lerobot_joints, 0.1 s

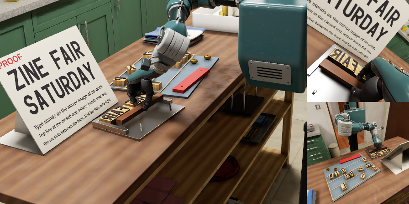R joints 92 11 -105 123 51 -95 120, 410 88 43, 0 1 -100, 99 -10 0, 6, tips 15 34 124, 15 65 125, 7 45 62, -10 43 56, -22 42 51. Torso joints 664. Base. Camera -291 1236 664, 45 -79 -41, -88 -48 -5
{"j1.pos": 92.2, "j2.pos": 11.4, "j3.pos": -104.5, "j4.pos": 122.5, "j5.pos": 51.4, "j6.pos": -94.9, "j7.pos": 120.1, "grip.pos": 6, "thumb_x.pos": 14.9, "thumb_y.pos": 34.3, "thumb_z.pos": 123.7, "index_x.pos": 14.9, "index_y.pos": 65.5, "index_z.pos": 125.0, "middle_x.pos": 6.6, "middle_y.pos": 45.3, "middle_z.pos": 62.5, "ring_x.pos": -10.0, "ring_y.pos": 43.4, "ring_z.pos": 55.6, "little_x.pos": -21.8, "little_y.pos": 41.5, "little_z.pos": 51.0, "t1.pos": 664.0, "forward.pos": 0.0, "left.pos": 0.0, "turn_left.pos": 0.0}

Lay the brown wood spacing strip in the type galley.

{"j1.pos": 91.6, "j2.pos": 11.3, "j3.pos": -105.0, "j4.pos": 122.7, "j5.pos": 50.4, "j6.pos": -95.1, "j7.pos": 121.2, "grip.pos": 0, "thumb_x.pos": 16.1, "thumb_y.pos": 51.3, "thumb_z.pos": 117.7, "index_x.pos": 17.9, "index_y.pos": 47.0, "index_z.pos": 118.6, "middle_x.pos": 6.6, "middle_y.pos": 44.5, "middle_z.pos": 63.0, "ring_x.pos": -10.2, "ring_y.pos": 43.7, "ring_z.pos": 55.4, "little_x.pos": -21.3, "little_y.pos": 41.3, "little_z.pos": 51.2, "t1.pos": 664.0, "forward.pos": 0.0, "left.pos": 0.0, "turn_left.pos": 0.0}
